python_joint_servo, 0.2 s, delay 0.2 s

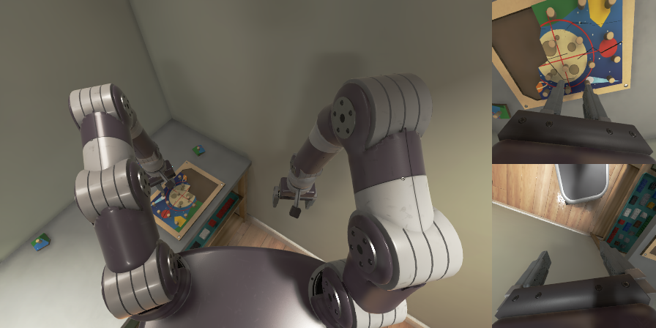R joints -14 15 30 122 0 13 14, 327 -123 922, 0 0 -100, 0 100 0, 94. L joints 22 53 10 103 0 13 13, 417 336 821, 1 0 -100, -57 82 0, 37. Torso joints 738. Base. Camera 14 5 1602, 56 3 -83, 6 -100 0
right.servo_j([-0.240, 0.260, 0.528, 2.121, 0.001, 0.233, 0.238])
right.gripper.move(0.094)
left.servo_j([0.392, 0.921, 0.173, 1.803, -0.005, 0.235, 0.225])
left.gripper.move(0.037)
torso.move(0.738)
base.move(0.000, 0.000, 0.000)

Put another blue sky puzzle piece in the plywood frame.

right.servo_j([-0.240, 0.261, 0.528, 2.120, -0.001, 0.233, 0.241])
left.servo_j([0.686, 0.780, 0.267, 2.086, -0.016, 0.001, -0.047])
left.gripper.move(0.058)
